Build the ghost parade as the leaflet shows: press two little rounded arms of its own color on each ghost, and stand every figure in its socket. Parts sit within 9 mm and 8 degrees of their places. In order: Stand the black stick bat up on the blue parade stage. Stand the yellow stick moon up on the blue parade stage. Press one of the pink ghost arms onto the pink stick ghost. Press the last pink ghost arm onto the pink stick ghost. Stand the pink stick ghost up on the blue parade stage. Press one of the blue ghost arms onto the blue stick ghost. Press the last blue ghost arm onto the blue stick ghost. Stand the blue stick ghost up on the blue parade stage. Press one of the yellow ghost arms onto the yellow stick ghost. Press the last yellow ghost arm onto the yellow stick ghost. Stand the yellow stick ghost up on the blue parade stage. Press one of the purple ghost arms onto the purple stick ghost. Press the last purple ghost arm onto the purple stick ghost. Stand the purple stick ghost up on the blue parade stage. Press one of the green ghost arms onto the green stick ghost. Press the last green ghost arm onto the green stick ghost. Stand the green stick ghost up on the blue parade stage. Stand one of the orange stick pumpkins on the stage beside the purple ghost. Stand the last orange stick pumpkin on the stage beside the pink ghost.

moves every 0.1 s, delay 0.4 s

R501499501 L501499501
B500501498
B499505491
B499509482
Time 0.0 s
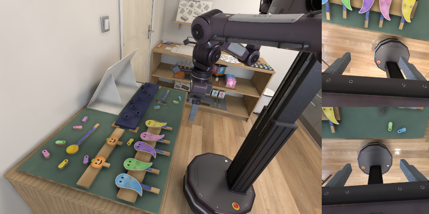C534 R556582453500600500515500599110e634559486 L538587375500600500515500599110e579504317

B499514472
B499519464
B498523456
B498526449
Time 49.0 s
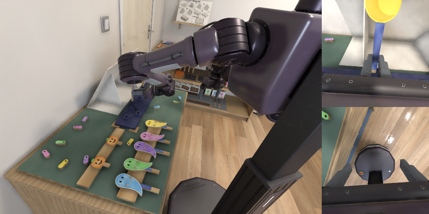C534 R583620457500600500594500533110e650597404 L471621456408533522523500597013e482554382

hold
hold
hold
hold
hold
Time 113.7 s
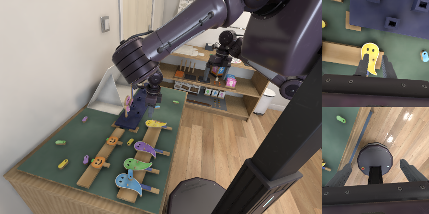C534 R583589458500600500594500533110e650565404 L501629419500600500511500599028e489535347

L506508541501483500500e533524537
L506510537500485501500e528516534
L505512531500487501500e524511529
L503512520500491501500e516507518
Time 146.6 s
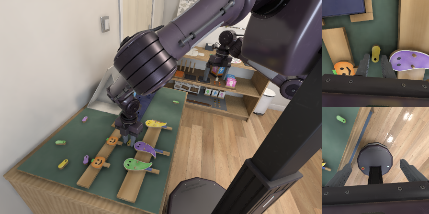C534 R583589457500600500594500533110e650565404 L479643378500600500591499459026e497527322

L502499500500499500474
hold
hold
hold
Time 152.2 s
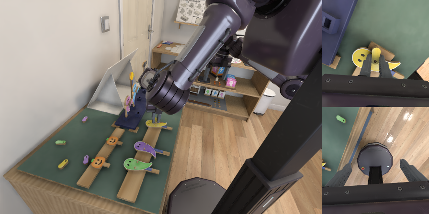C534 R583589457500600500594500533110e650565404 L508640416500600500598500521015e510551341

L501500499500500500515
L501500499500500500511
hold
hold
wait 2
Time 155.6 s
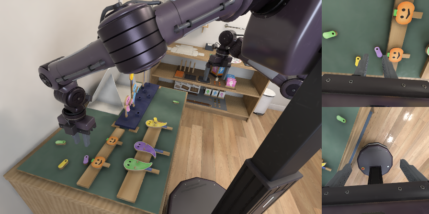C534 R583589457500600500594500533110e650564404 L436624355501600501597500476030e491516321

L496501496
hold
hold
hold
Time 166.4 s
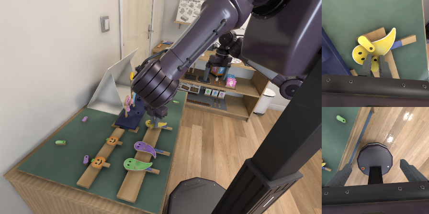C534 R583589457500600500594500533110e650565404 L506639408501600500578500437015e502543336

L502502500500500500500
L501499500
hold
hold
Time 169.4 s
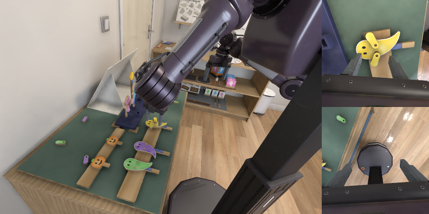C534 R583589457500600500594500533110e650565404 L505634409501600498590498457060e504545337

L499499501498483499500e491497509
L499499501498483499500e491497508
L499499501498483499500e491496508
L499499501498483499500e491496507
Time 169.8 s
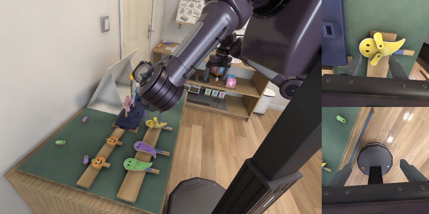C534 R583589457500600500594500533110e650565404 L504634409503600495598496483060e506548340

L499499500498483500500e491495507
L498499500498483500500e491495507
L499499501498483499500e492496507
L498499502498483499500e492496507
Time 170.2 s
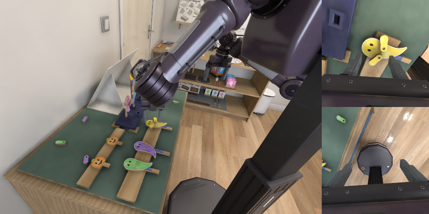C534 R583589457500600500594500533110e650565404 L503634410506600493599494509060e502546343

L498500501498483499500e492495506
L499500501498483499500e493495506
L499500501498483499500e493495505
L500499502498483500500e493495505
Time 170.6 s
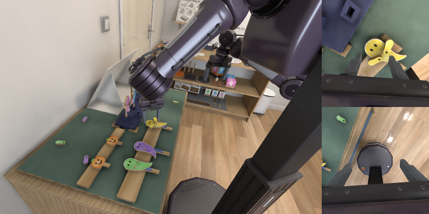C534 R583589457500600500594500533110e650565404 L502634411509599492593494535060e498544345

L500499502498483500500e493495505
L499500501498483499500e493494505
L499500501498483499500e494494504
L498500501498483500500e495495504
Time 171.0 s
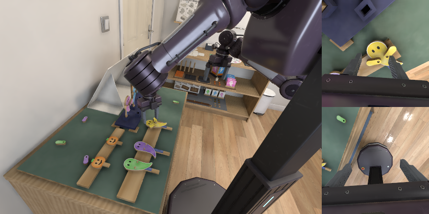C534 R583589457500600500594500533110e650565404 L501634412513599491581495559060e495542348

L499501501498483499500e498499503
L499501501499483499500
L499501502499483499500
L500502501498485499500
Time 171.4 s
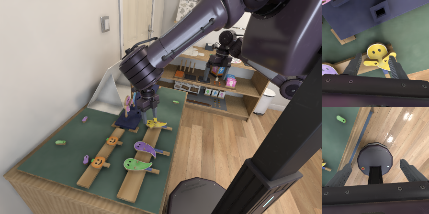C534 R583589457500600500594500533110e650565404 L500634413516598492562497578060e492539349

L500502501498488500500
L500502500499491500500
L501502500500494500500
hold
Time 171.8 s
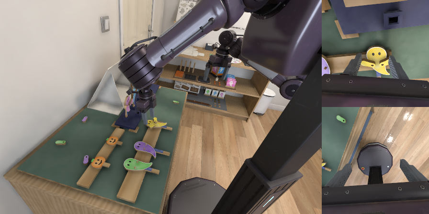C534 R583589457500600500594500533110e650565404 L499635413519598494540498592060e492539350

hold
hold
L502500499
L502501499
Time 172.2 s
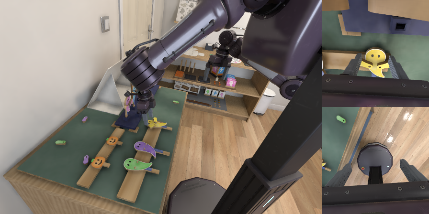C534 R583589457500600500594500533110e650565404 L499636414520598495526500597060e493541350

L502502499
L501504499
L501505500
L502505500
L502505500
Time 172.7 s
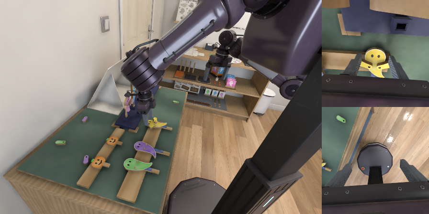C534 R583589457500600500594500533110e650565404 L499637414520598495526500597060e493541349

L502505499
L502504499
L502503499
L502502499
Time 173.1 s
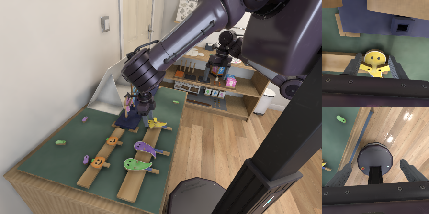C534 R583589457500600500594500533110e650565404 L499639414520598495526500597060e494542350

L502501499
hold
hold
L501500499499500500460
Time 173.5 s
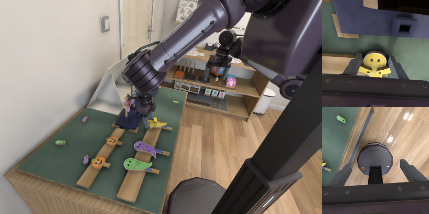C534 R583589457500600500594500533110e650565404 L499642414520598495526500597060e495542351

L501500499499500500460
L501500499500500501460
hold
L501500498500500500490
L501500499500500500490
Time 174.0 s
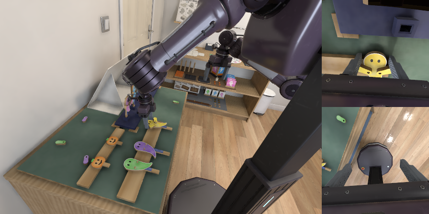C534 R583589457500600500594500533110e650565404 L499642414520598495526500597060e495543351

L501500499500500500490
hold
hold
hold
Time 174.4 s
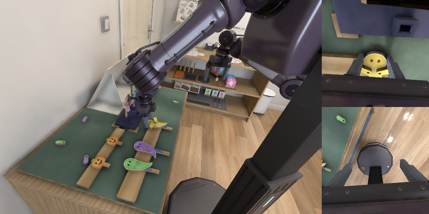C534 R583589457500600500594500533110e650565404 L499642414520598495526500597050e495543351

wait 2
L501498499
L501495499
L501491500
L501489500
L501488500500500501500
L500486502500500502500
L497481507501500505500
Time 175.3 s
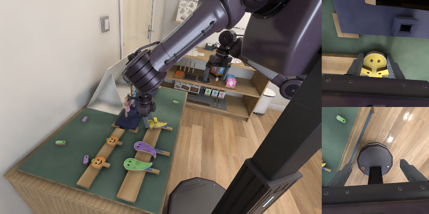C534 R583589457500600500594500533110e650565404 L499641413520598495526500597050e495542350

L495476512502500509500
L493476516503500513500
L491478520503500516500
L492480520503500517500
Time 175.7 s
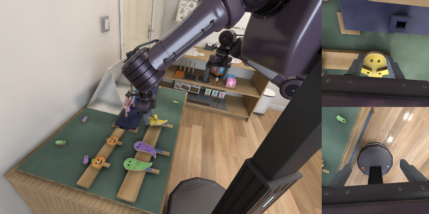C534 R583589457500600500594500533110e650565404 L499636414519598495526500597050e493541349

L492480519504500517500
L493481520504500517500
L495483520503499518500
L497483521504499518500
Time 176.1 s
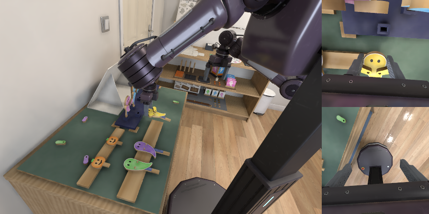C534 R583589457500600500594500533110e650565404 L496626421500600500525500597050e492539350

L497482521504500517500e508511512
L497482520504500517500e511513511
L498482520504500518500e509510511
L500483519504500518500e501503512
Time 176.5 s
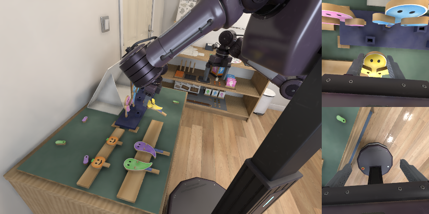C534 R583589457500600500594500533110e650565404 L493618430475597506525501597050e492540354

L501484519504500517500e493494517
L501486519504500517500e488489522
L502487518504500517500e488488527
L503488517504500517500e491488531
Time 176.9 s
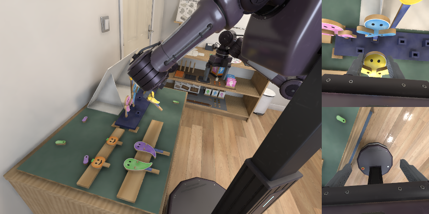C534 R583589457500600500594500533110e650565404 L492611440450586512524500597050e496545358

L503488518504500517500e494489534
L504489518503500517500e498491537
L505491518503500517500e503492538
L505493517504500517500e507494538
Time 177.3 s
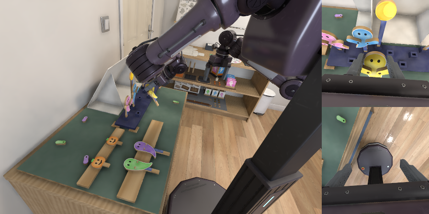C534 R583589457500600500594500533110e650565405 L492605448430569517524500597050e493542367

L503494517504500517500e509494536
L492495517503500515500e506490533
L480497515503500513500e503487527
L472501511502500509500e499486519
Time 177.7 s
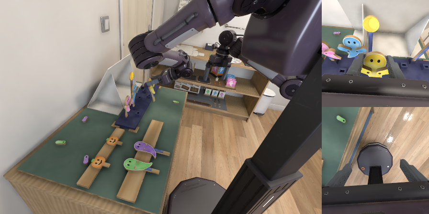C534 R583589457500600500594500533110e650565404 L494601456415548520523500597050e493538383

L470505506501500504500e497488511
L477505503e498492506
L488505501500500501500e500496504
L497502500
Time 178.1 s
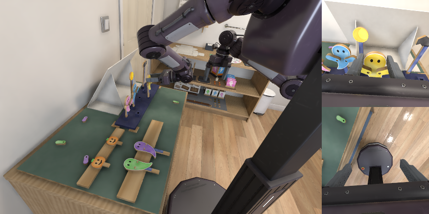C534 R583589458500600500594500533110e650565404 L490599464406525522523499597050e496534397

hold
hold
hold
L501500499
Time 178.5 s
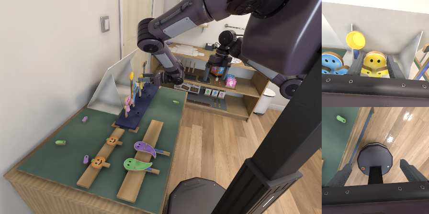C534 R583589457500600500594500533110e650565404 L480602467405521522523499597050e495530400

L501501500
L502503500501500500500
L502503500
L502503500
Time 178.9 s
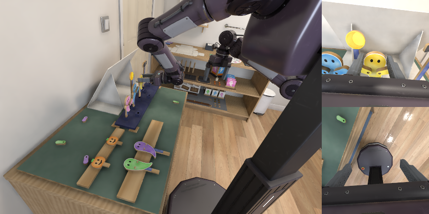C534 R583589457500600500594500533110e650565404 L480602467405521522523500597050e495530400

L502503500
L502503499
L502503499
L502503499
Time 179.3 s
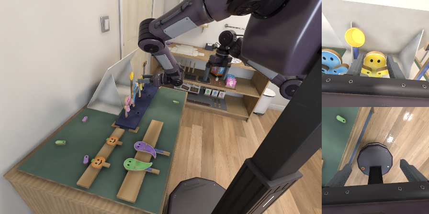C534 R583589457500600500594500533110e650565404 L480604467405520523523499597050e496531401

L502504499
L501505500
L502504500
L502503500
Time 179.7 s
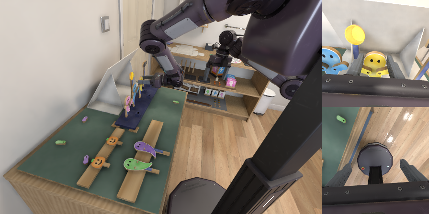C534 R583589457500600500594500533110e650565404 L480605467405520522523499597050e497531401

L502503500
L502503499
L502502499
L502502500
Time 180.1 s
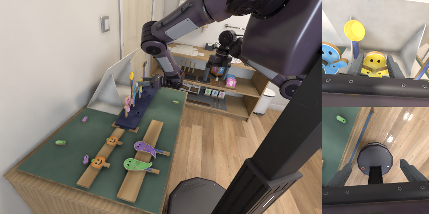C534 R583589457500600500594500533110e650565404 L480608467405520522523499597050e498532402

hold
L502502500
L501503500
L501499500
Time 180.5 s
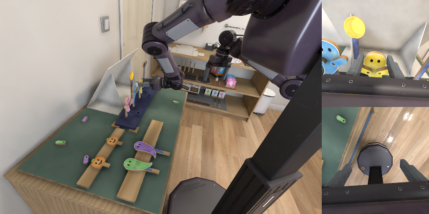C534 R583589457500600500594500533110e650565404 L480609467405520523523499597050e499533402

hold
hold
hold
hold
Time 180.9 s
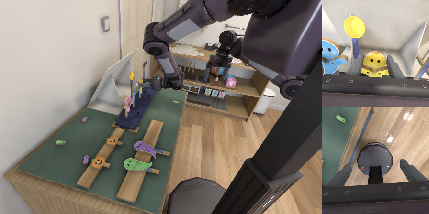C534 R583589457500600500594500533110e650565404 L480609467405520522523499597050e500533403

hold
L501499500500500500514
L501499500500500499512
hold
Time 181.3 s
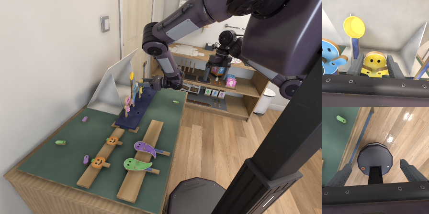C534 R583589457500600500594500533110e650565404 L480609467405520522523499597050e499533402

hold
L502499499
hold
L501499499
hold
